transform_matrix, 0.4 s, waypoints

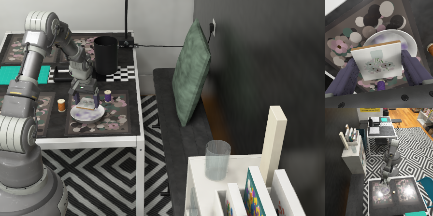R 224 519 108, 6 19 -98, -95 32 0, 77. Camera 347 -1318 1257, 9 84 -54, 100 -9 3
matrix: -0.311 -0.948 0.062 0.224 -0.930 0.318 0.186 0.519 -0.196 0.000 -0.981 0.108; gripper: 0.077

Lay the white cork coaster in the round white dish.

matrix: -0.297 -0.953 0.060 0.204 -0.933 0.303 0.194 0.546 -0.203 0.002 -0.979 0.081; gripper: 0.060
